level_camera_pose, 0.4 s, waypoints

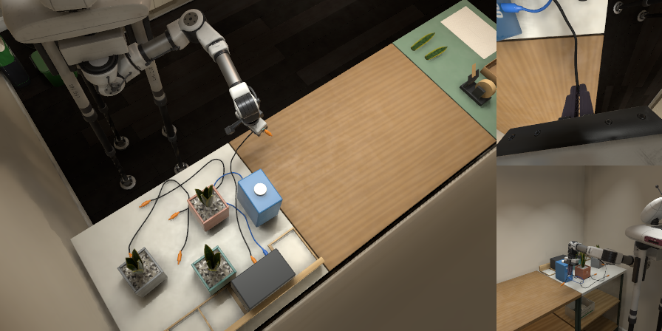R 72 1297 746, 16 97 18, -72 0 70, 4. Base. Camera 1465, 3 91 42, 100 -4 0
R518824436516597518428500570004 B500500500

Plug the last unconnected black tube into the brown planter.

R518825436517597518429500571005
